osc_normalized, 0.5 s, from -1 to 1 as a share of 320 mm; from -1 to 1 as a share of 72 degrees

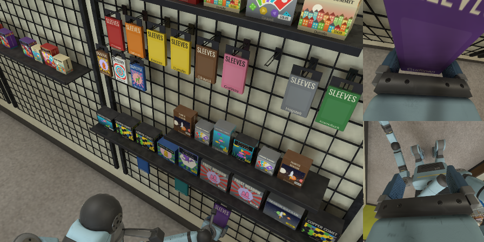R 432 18 1322, 0 0 -100, 0 -100 0, 94. L 851 442 607, 59 60 -54, 71 -71 0, 87. Camera 522 -308 1990, 14 74 -65, 98 -18 0

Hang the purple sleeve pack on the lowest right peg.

[0.000, 0.000, 0.000, 0.000, 0.000, 0.000, -1.00, 0.070, 0.073, -0.027, 0.024, -0.017, 0.001, -0.72]
